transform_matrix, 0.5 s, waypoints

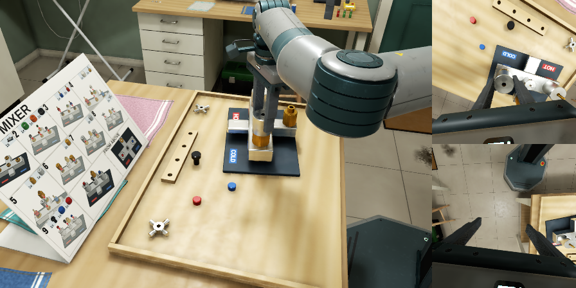R 476 -214 264, 0 0 -100, 0 100 0, 128. L 520 314 144, 0 0 -100, 72 -69 0, 50. Base. Camera 300 1063 687, 33 -71 -63, -91 -42 0
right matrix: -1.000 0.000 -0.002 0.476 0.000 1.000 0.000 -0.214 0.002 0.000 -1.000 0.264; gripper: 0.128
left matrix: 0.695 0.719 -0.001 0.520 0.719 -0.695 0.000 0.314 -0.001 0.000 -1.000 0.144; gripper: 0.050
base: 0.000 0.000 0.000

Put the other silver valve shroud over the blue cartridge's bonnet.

right matrix: -1.000 0.000 -0.001 0.476 0.000 1.000 0.000 -0.215 0.001 0.000 -1.000 0.264
left matrix: 0.695 0.719 -0.001 0.521 0.719 -0.695 0.000 0.313 -0.001 0.000 -1.000 0.135; gripper: 0.041
